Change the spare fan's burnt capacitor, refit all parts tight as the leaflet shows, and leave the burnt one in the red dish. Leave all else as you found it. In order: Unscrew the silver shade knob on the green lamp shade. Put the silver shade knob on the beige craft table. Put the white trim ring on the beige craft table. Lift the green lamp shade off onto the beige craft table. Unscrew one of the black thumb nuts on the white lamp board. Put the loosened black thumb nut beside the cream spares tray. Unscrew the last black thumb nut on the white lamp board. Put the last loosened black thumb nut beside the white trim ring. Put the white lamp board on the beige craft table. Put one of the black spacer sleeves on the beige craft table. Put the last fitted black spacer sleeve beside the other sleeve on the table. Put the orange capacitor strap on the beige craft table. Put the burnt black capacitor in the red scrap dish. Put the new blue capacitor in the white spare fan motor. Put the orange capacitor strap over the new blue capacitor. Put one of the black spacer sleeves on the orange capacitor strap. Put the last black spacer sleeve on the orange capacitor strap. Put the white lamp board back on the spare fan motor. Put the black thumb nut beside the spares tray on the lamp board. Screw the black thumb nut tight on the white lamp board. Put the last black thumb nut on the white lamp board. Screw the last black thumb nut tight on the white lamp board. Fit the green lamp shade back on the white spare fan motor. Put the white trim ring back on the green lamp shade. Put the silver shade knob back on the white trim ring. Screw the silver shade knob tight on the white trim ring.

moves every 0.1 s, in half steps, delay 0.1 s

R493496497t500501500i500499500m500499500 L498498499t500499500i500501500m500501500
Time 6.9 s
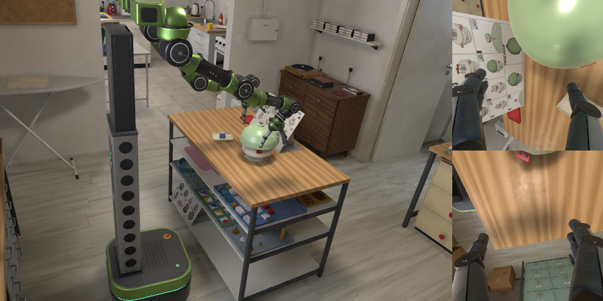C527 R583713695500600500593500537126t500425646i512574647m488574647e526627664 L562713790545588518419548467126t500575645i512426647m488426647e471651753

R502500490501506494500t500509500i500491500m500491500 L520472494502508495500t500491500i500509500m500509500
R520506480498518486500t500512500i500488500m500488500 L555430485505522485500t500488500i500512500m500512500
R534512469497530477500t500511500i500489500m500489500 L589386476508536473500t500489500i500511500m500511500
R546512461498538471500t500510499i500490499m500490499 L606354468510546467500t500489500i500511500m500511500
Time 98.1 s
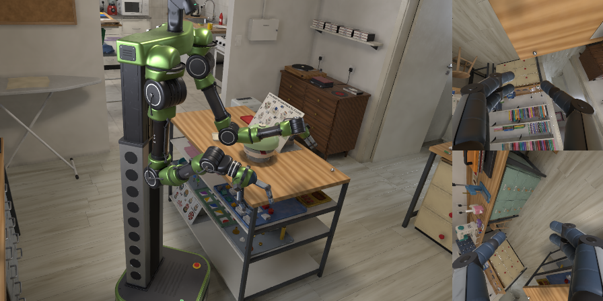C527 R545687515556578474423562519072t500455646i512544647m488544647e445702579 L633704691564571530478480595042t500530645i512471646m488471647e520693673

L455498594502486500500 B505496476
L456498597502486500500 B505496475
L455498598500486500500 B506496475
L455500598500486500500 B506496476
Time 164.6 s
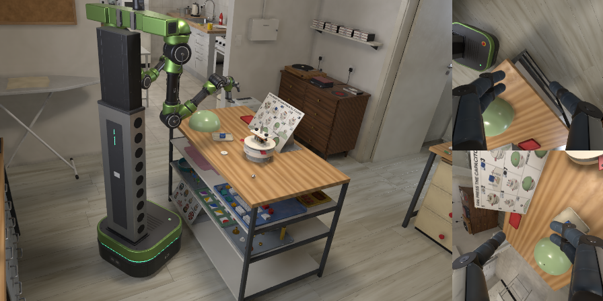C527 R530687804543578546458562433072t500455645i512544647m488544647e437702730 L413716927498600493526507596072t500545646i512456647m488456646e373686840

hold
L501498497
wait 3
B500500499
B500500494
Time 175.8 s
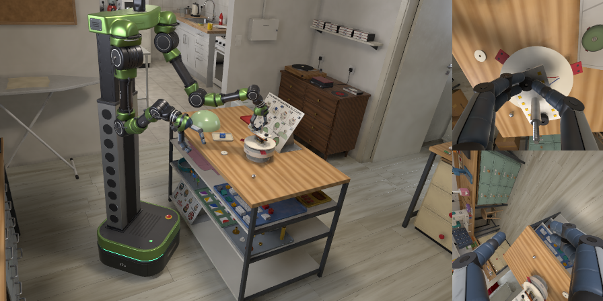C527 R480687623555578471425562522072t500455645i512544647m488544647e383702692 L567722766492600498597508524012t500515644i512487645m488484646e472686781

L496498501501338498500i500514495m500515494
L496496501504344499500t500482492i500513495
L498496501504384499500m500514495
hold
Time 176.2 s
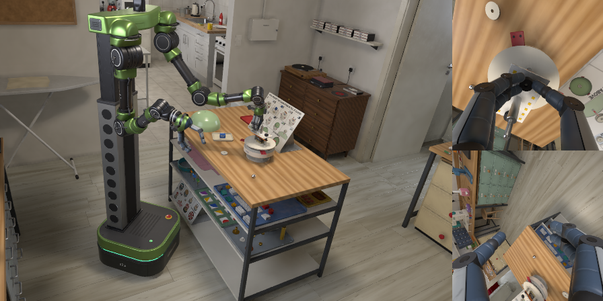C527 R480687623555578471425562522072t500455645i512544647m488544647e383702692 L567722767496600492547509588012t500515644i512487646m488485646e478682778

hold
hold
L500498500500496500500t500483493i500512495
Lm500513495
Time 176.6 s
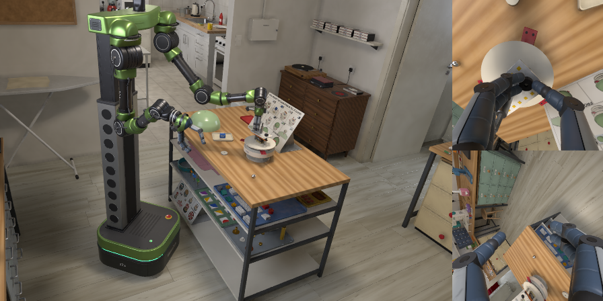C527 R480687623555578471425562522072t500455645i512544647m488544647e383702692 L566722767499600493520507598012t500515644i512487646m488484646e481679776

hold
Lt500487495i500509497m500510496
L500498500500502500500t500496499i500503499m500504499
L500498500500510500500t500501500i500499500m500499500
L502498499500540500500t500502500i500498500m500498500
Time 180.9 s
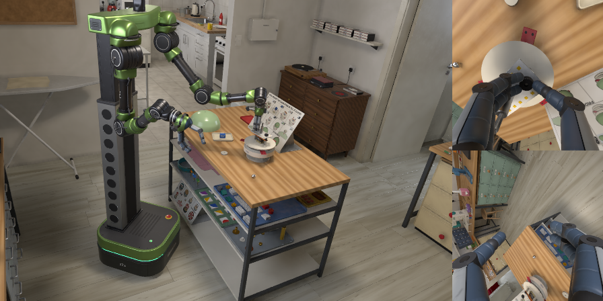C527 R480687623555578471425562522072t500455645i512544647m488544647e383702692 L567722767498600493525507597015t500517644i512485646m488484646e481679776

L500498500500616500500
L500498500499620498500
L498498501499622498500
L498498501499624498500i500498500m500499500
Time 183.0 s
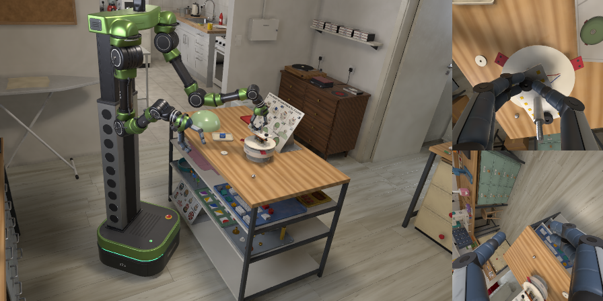C527 R480687623555578471425562522072t500455645i512544647m488544647e383702692 L567722766493600499599507510012t500515644i512487645m488484646e471687782

L494496502502346499500t500483493i500511496m500514495
L496496501502338499500t500481491i500513495m500515494
L496496501504344499500t500480491m500516494
L498496501504384499500t500481491
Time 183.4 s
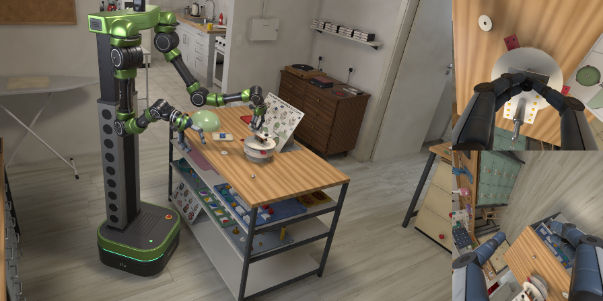C527 R480687623555578471425562522072t500455645i512544647m488544647e383702692 L567722767495600493565509576012t500516644i512487645m488485646e476683778

L498496501m500515494
L500496500502470499500
Lt500482492i500512495
hold
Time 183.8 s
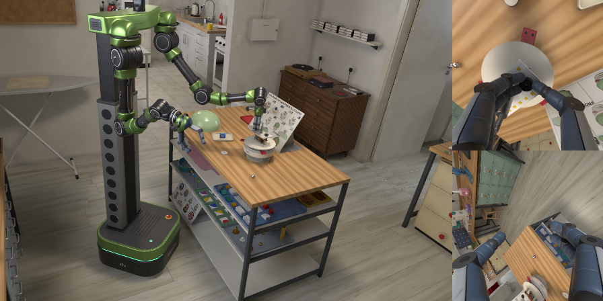C527 R480687623555578471425562522072t500455645i512544647m488544647e383702692 L566722767499600493521507598012t500515644i512487645m488484646e481679776

hold
L500496500500502500500t500487495i500509497m500511496
L500496500500510500500t500495499i500503499m500504499
L502496499500542500500t500501500i500499500m500499500
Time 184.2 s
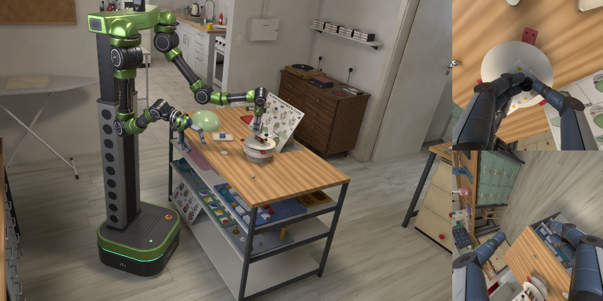C527 R480687623555578471425562522072t500455645i512544647m488544647e383702692 L566722767498600493520507598013t500516644i512487646m488484646e481679776

L502498499500576500500t500502500i500498500m500498500
L502498499499604498500t500503500i500497500m500497500
L500498500499616498500m500497500
L500498500499622498500t500501499
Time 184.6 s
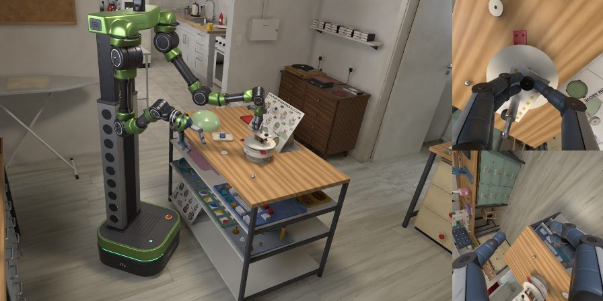C527 R480687623555578471425562522072t500455645i512544647m488544647e383702692 L567722766495600494556508583019t500519645i512484646m488482646e478681777

L498498501499622498500
L498498501499622498500i500498500m500499500
L501498502499616498500i500497500
L501498502499586498500t500500501
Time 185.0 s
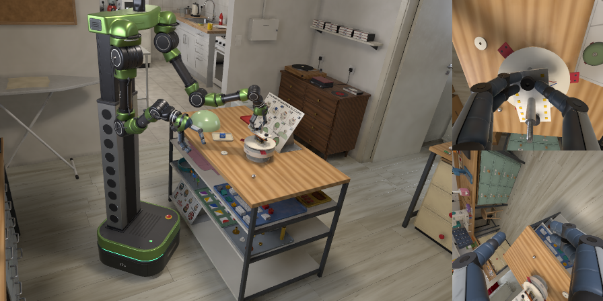C527 R480687623555578471425562522072t500455645i512544647m488544647e383702692 L567722766492600498595508530021t500520644i512482646m488480646e473686781

hold
hold
L498498501499506498500t500501500i500499500m500499500
Lt500502500
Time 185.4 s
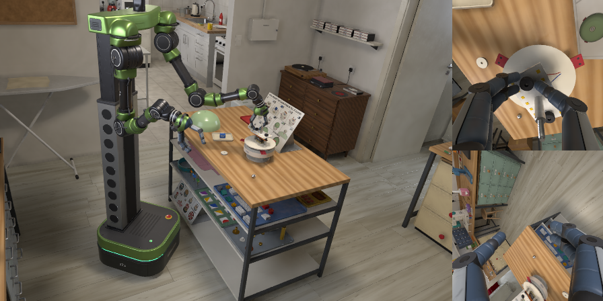C527 R480687623555578471425562522072t500455645i512544647m488544647e383702692 L567722766493600500600507502023t500520645i512480646m488480646e471687783

Li500498500
Lt500498501i500503501m500503501
Lt500497501m500504501
L496500501500498500500i500504500m500504500
Lt500498500i500502500m500502500
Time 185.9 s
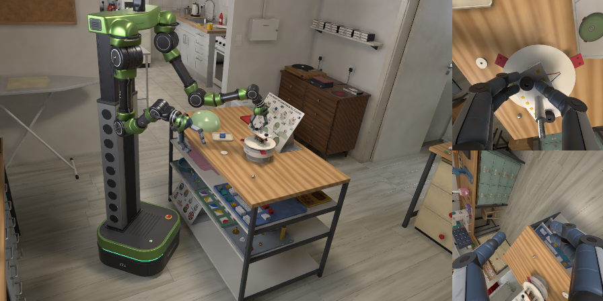C527 R480687623555578471425562522072t500455645i512544647m488544647e383702692 L567722766493600500600507502022t500520645i512481647m488481647e471687783

L496498501500496500500t500493498i500506498m500506498
L498498501500496500500t500485494i500512496m500512496
L498498501500488500500t500487494i500510496m500511496
L496498501500448500500t500488495i500507497
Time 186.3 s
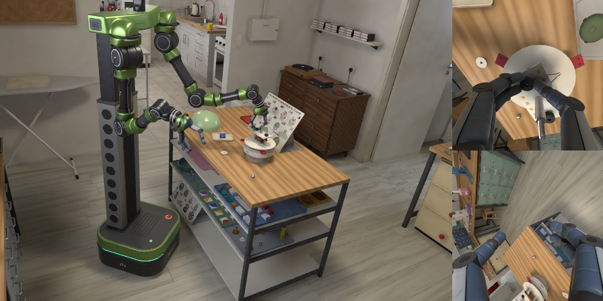C527 R480687623555578471425562522072t500455645i512544647m488544647e383702692 L567722766493600500600507503015t500517645i512486646m488484646e471687783

L494498502500402500500m500510496
L495498503500364500500
L497496503500346500500t500486494i500508497m500511496
L496496501502338499500t500483493i500509497m500513495
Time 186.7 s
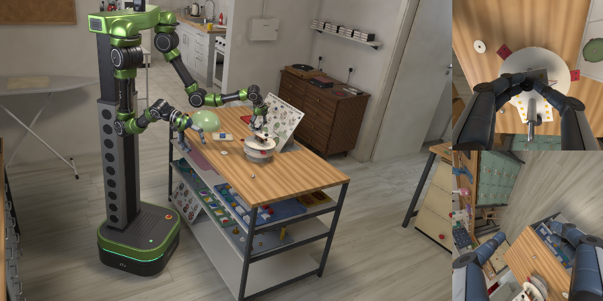C527 R480687623555578471425562522072t500455645i512544647m488544647e383702692 L567722767493600496590508542014t500517644i512487645m488485646e472686781

L496496501502344499500t500481491i500511496m500515494
L496496501504384499500
L499496502
Li500512495m500516494
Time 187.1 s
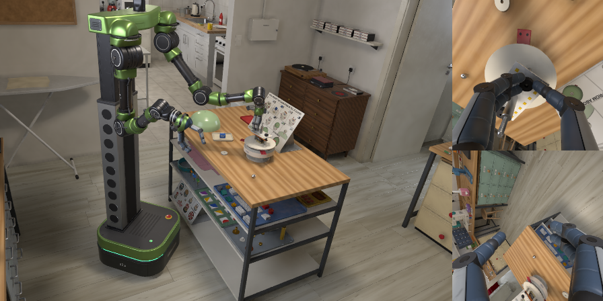C527 R480687623555578471425562522072t500455645i512544647m488544647e383702692 L566722767498600492532508595012t500516644i512487645m488485646e479680777

Lt500484494i500510496m500514495
Lt500486495i500509497m500513495
L500496500500498500500t500488496i500508498m500511496
Lt500486494i500509496m500513495
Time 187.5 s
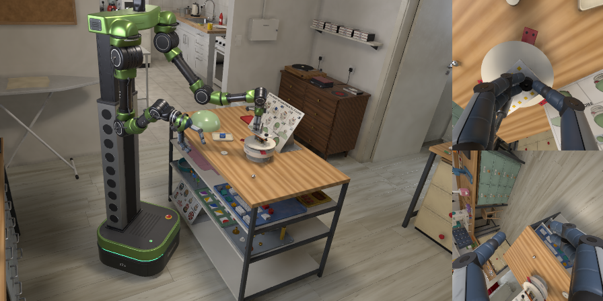C527 R480687623555578471425562522072t500455645i512544647m488544647e383702692 L566722767499600493520507598013t500516644i512487645m488485646e481679776

Lt500484493i500511495m500514494
Lt500488495i500509497m500511496
L498498501500502500500t500496499i500503500m500504499
L498496501500510500500t500501500i500499500m500499500
L500498500500540500500t500502500i500498500m500498500
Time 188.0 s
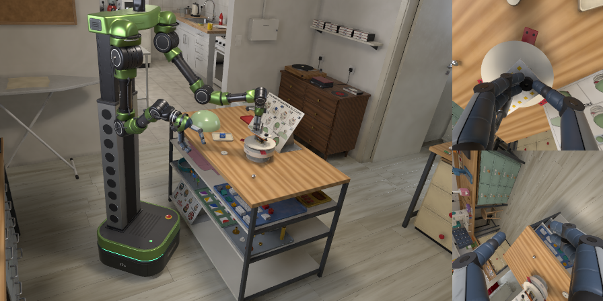C527 R480687623555578471425562522072t500455645i512544647m488544647e383702692 L567722767498600493519507598014t500516644i512486646m488484646e481679776

L500498500500576500500t500503500i500497500m500497500
L500498500500604500500t500503500i500497500m500496500
L498498501499616498500i500497500m500497500
L498498501499620498500
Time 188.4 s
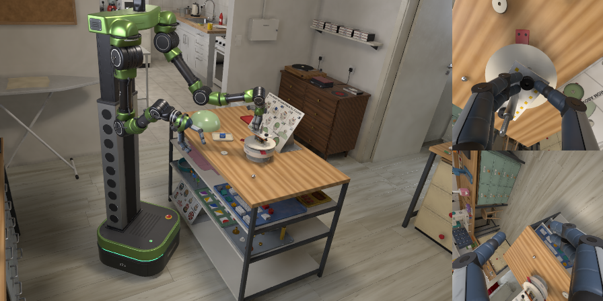C527 R480687623555578471425562522072t500455645i512544647m488544647e383702692 L567722766496600494549508587020t500520645i512483646m488481646e478681777

L498498501499622498500i500497500m500499500
L500498500499624498500t500501500i500497500m500499500
L502498499499618498500m500499500
L501498502499586496500m500499500
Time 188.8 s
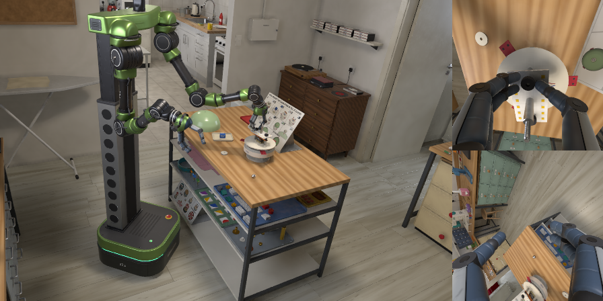C527 R480687623555578471425562522072t500455645i512544647m488544647e383702692 L567722766492600497592508538024t500521645i512480646m488479646e473686781

L501498502t500501500
hold
hold
L498498501500502500500
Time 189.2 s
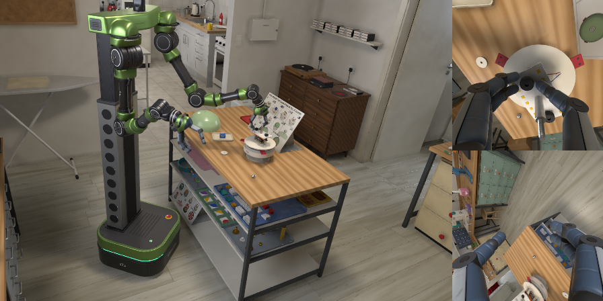C527 R480687623555578471425562522072t500455645i512544647m488544647e383702692 L567722766493600500600507502026t500522645i512479646m488479647e471687783

hold
hold
Lt500497500i500503500m500504500
L498498501500498500500i500504500m500505500
L498498501500496500500t500497500m500505500
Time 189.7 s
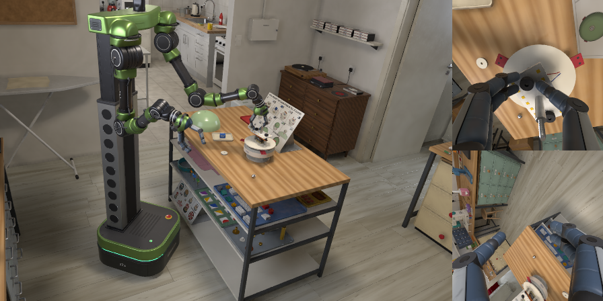C527 R480687623555578471425562522072t500455645i512544647m488544647e383702692 L567722766493600500600507501024t500521645i512480646m488480647e471687783

Lt500497501i500504501m500504500
L498498501500496500500t500497501m500503500
L498498501500488500500t500501500i500499500m500501500
L496500501500446500500t500494498i500504498m500506498
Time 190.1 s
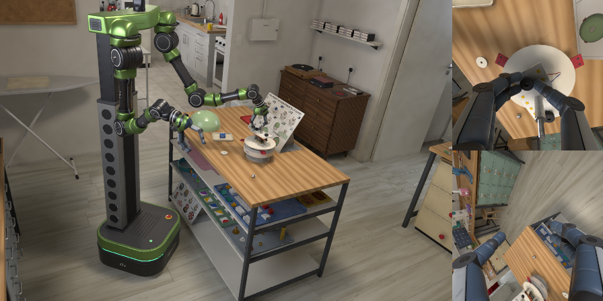C527 R480687623555578471425562522072t500455645i512544647m488544647e383702692 L567722766493600500600507503017t500518646i512484647m488483647e471687783

L497500503500400500500t500492496i500506497m500508497
L497498503500364500500t500493497m500507497
L497498503502346499500t500491497i500505499m500507498
L497496503502340499500t500488496i500507498m500509497
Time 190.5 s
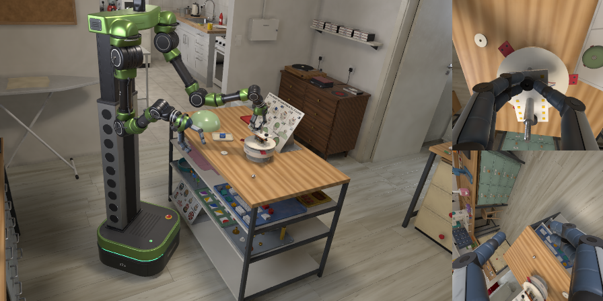C527 R480687623555578471425562522072t500455645i512544647m488544647e383702692 L567722766493600495585508552015t500518645i512486645m488485646e473686781

L497496503504346499500t500485494i500510497m500512496
L497496503504386499500t500483493i500511496m500513495
Lt500482492i500512495m500514494
L499496502502472499500t500485494i500511496m500513495
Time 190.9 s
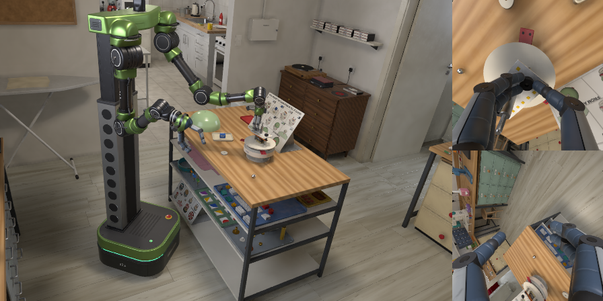C527 R480687623555578471425562522072t500455645i512544647m488544647e383702692 L567722767498600493526508596013t500516644i512487646m488486646e480680777

Lt500489496i500508497m500510497
hold
Lt500490496i500507497
Lt500492497i500506498m500507497
L498498501500502500500t500497499i500502499m500503499
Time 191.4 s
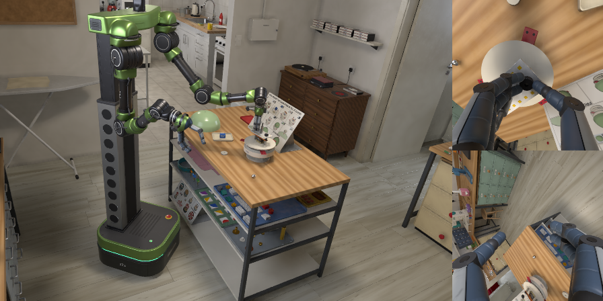C527 R480687623555578471425562522072t500455645i512544647m488544647e383702692 L567722767499600493519507598013t500516644i512486646m488485647e481679776

L498498501500510500500t500501500i500499500m500499500
L498498501500540500500t500502500i500498500m500498500
L500498500500576500500t500503500i500497500m500497500
L498498501500604500500t500503500i500497500m500496500
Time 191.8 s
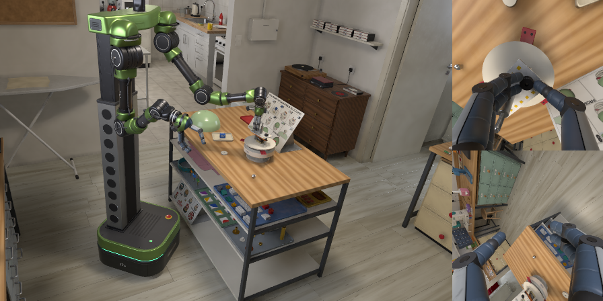C527 R480687623555578471425562522072t500455645i512544647m488544647e383702692 L567722767498600493530507595018t500519645i512484646m488483647e481679776

L498500501500616500500m500497500
L498500501499620498500i500497500m500497500
L500500500499622498500t500501500i500497500
L500498500499624498500t500501501m500498500
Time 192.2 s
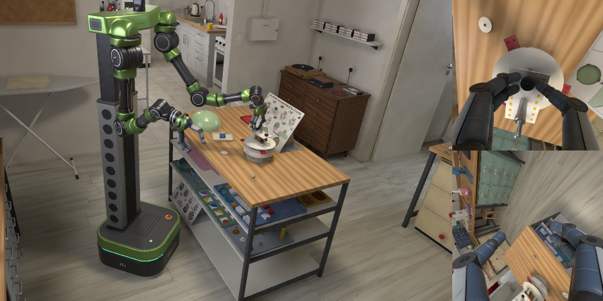C527 R480687623555578471425562522072t500455645i512544647m488544647e383702692 L567722766493600495580508560023t500521645i512481646m488480647e475684779

L501496502499618498500t500501501
L501498502499586496500t500501501
Lt500501500
Li500499500
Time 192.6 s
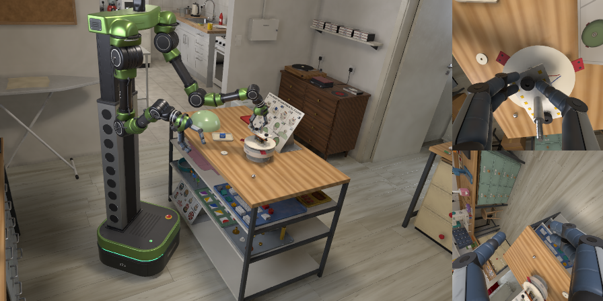C527 R480687623555578471425562522072t500455645i512544647m488544647e383702692 L567722766492600500600508506026t500522646i512479646m488478647e471687782

hold
L498498501500502500500
hold
hold
Lt500496500i500503500m500505500
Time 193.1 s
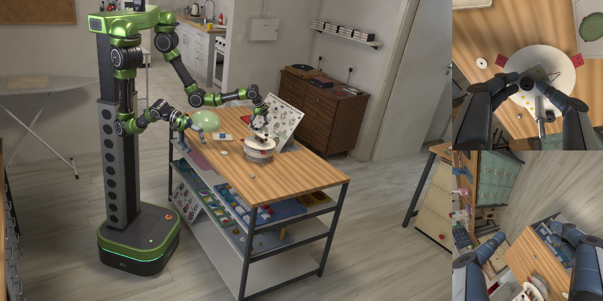C527 R480687623555578471425562522072t500455645i512544647m488544647e383702692 L567722766493600500600507501027t500523645i512478646m488478647e471687783

L498498501500498500500t500495500i500504500
L498498501500496500500i500504500m500505500
Lt500496500i500504500m500504500
L498498501500496500500t500499500i500501500m500501500
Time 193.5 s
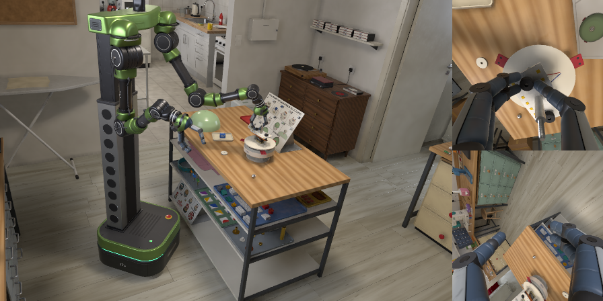C527 R480687623555578471425562522072t500455645i512544647m488544647e383702692 L567722766493600500600507502019t500519645i512482646m488483647e471687783

L498498501500488500500t500491496i500506498m500508497
L496500501500446500500t500486494i500509497m500512495
L497500503500400500500t500490496i500506498m500509497
L497498503500364500500t500490496i500505498m500510496
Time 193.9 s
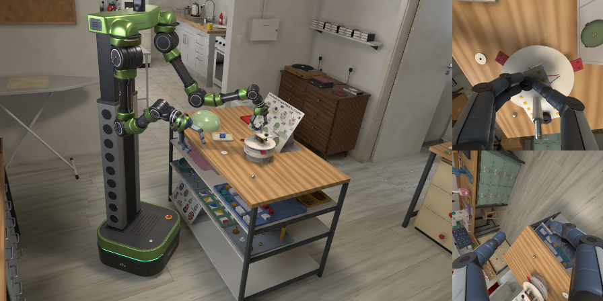C527 R480687623555578471425562522072t500455645i512544647m488544647e383702692 L567722766493600499598508517014t500516644i512486645m488484646e471687782

L497496503502346499500t500488495i500506498m500511496
L496496501502340499500t500486494i500507497m500512495
L496496501504344499500t500484493i500509497m500514495
L496496501504386499500t500482492i500511496m500516494
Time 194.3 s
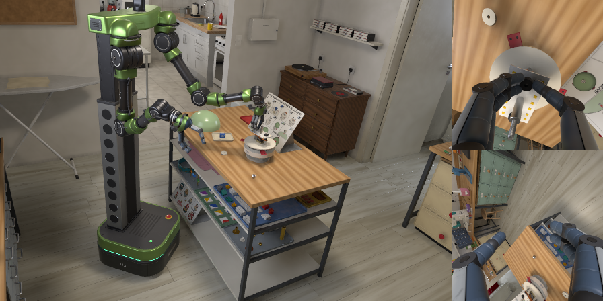C527 R480687623555578471425562522072t500455645i512544647m488544647e383702692 L567722767495600493556509583013t500516644i512486645m488484646e476683778

L498496501504432499500t500481491i500512495m500517493
Lt500480491m500518493
Lt500483493i500511496m500516494
Lt500482492
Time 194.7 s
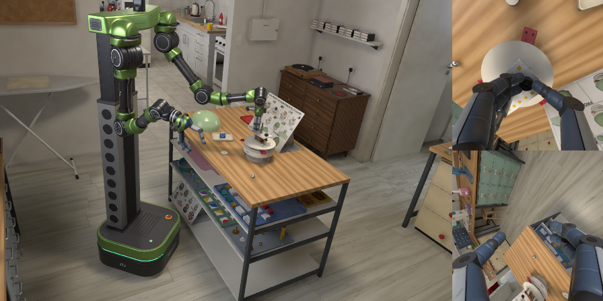C527 R480687623555578471425562522072t500455645i512544647m488544647e383702692 L567722767499600493520507598012t500515644i512486645m488485646e481679776

Lt500481491i500512495m500517493
Lt500486494i500509496m500513495
L500496500500502500500t500495499i500503499m500505499
L498496501500510500500t500501500i500499500m500499500
L500498500500542500500t500502500i500498500m500498500
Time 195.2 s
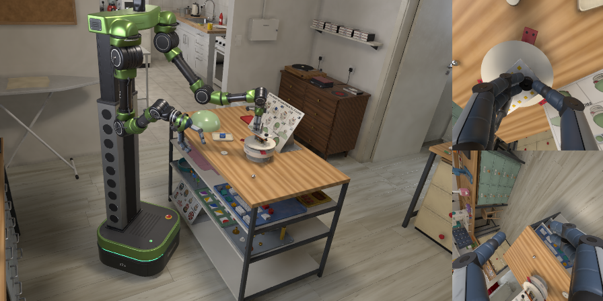C527 R480687623555578471425562522072t500455645i512544647m488544647e383702692 L567722767498600493520507598014t500516644i512486645m488484647e481679776

L500498500500576500500t500503500i500497500m500497500
L500498500500604500500
L501498502499616498500i500498500m500498500
L501498502499620498500
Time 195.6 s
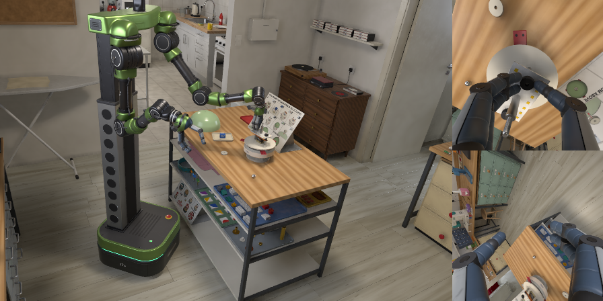C527 R480687623555578471425562522072t500455645i512544647m488544647e383702692 L567722766495600494556507583020t500519645i512483645m488481647e478681777

L498498501499622498500i500499500m500498500
L498498501499622498500t500502500i500498501m500498500
L500498500499616498500i500497501
L500498500499586498500
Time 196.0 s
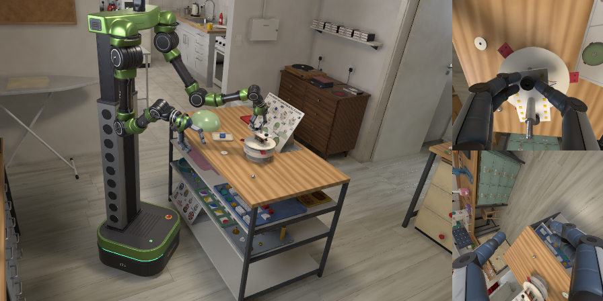C527 R480687623555578471425562522072t500455645i512544647m488544647e383702692 L567722766492600498595508531023t500521645i512481646m488479647e473686780

Lt500501501m500499500
Lt500501501
hold
Lt500501500i500499500
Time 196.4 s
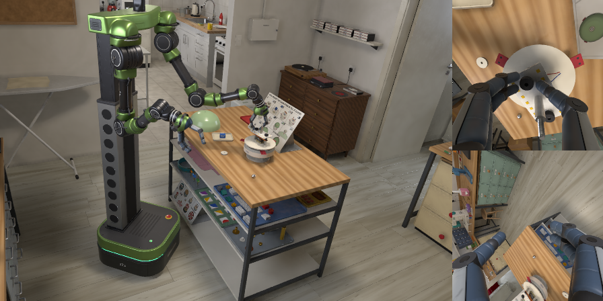C527 R480687623555578471425562522072t500455645i512544647m488544647e383702692 L567722766493600500600507502026t500522646i512479646m488478647e471687783

hold
Lt500495500i500504500m500504500
Lm500505500
L498498501500498500500t500495500m500505500
Lt500499500m500502500
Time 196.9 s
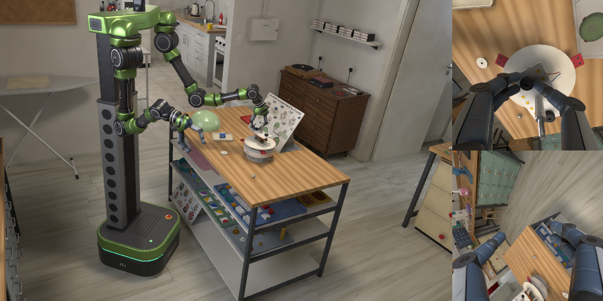C527 R480687623555578471425562522072t500455645i512544647m488544647e383702692 L567722766493600500600507502020t500519646i512482646m488482647e471687783

L498498501500496500500t500494498i500504499m500504499
Lt500486494i500509497m500510496
L496498501500488500500t500485493i500510496m500511495
L496498501500448500500t500488495i500508497m500509496
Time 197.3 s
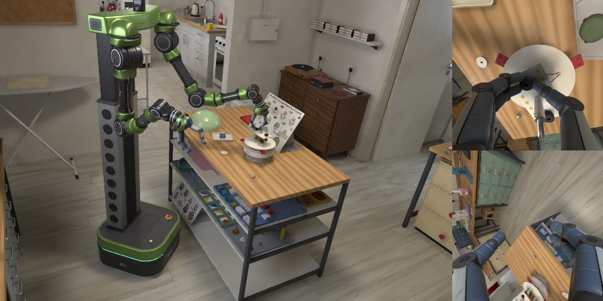C527 R480687623555578471425562522072t500455645i512544647m488544647e383702692 L567722766493600500600507504014t500516645i512485646m488484646e471687783

L494498502500400500500t500486495i500509497m500511496
L494498502500364500500t500483493i500512496m500514495
L494498502502346499500t500479491i500513495m500516494
L496498501502338499500t500479490
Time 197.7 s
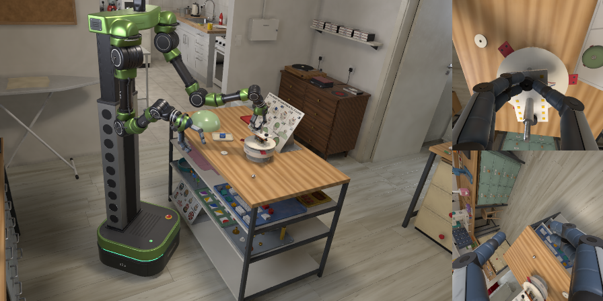C527 R480687623555578471425562522072t500455645i512544647m488544647e383702692 L567722767493600495585509551013t500516645i512487645m488485646e473686781

L496498501504344499500t500480491i500511496m500514495
L496496501504384499500t500481492
Lt500482492
hold
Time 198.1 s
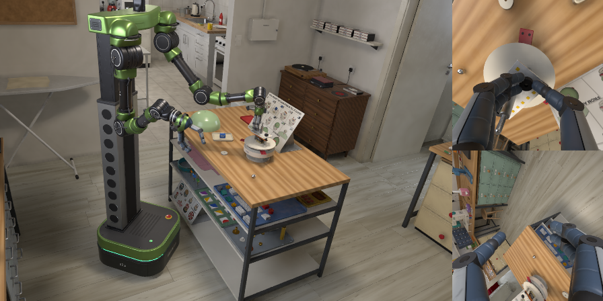C527 R480687623555578471425562522072t500455645i512544647m488544647e383702692 L567722767498600492527508596013t500515644i512487645m488485646e480680777

hold
L500498500500496500500t500486495i500508497m500512496
Lt500484493i500509496m500513495
Li500510496
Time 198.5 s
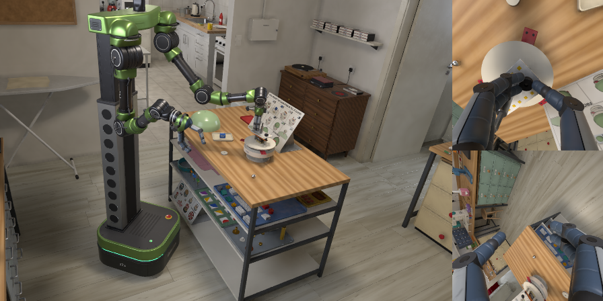C527 R480687623555578471425562522072t500455645i512544647m488544647e383702692 L567722767498600493520507598013t500516644i512486646m488484646e481679776

Lt500488495i500508497m500510496
L500498500500502500500t500496499i500503499m500503499
L500498500500512500500t500501500i500499500m500499500
L500498500499550498500t500502500i500498500m500498500
L500498500499594498500t500503500i500497500m500497500
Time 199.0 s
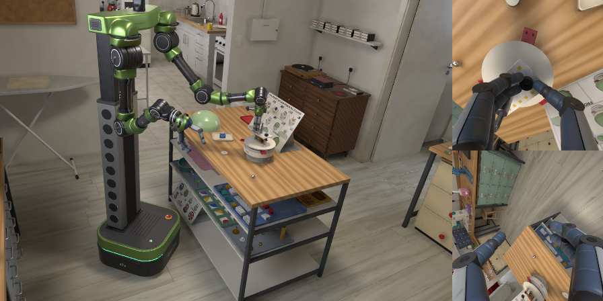C527 R480687623555578471425562522072t500455645i512544647m488544647e383702692 L567722767498600493523507597016t500517645i512485646m488483646e481679776

L500498500499628498500t500503500i500497500m500496500
L498498501500644500500
L498498501501650498500
L500498500501646498500t500501500i500498500
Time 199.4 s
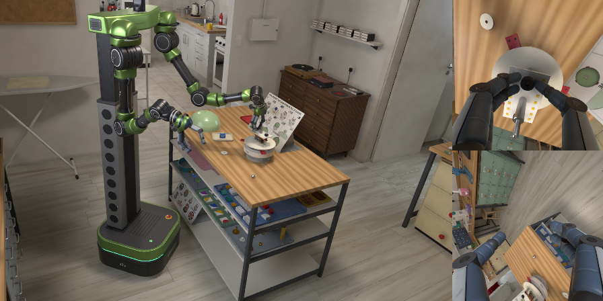C527 R480687623555578471425562522072t500455645i512544647m488544647e383702692 L567722766493600495578509563023t500521645i512482646m488480646e475684778

L501498502501614496500i500498500m500499500
L502496501499576496500
L501496502499542496500t500501500i500498500
L498498501499522498500
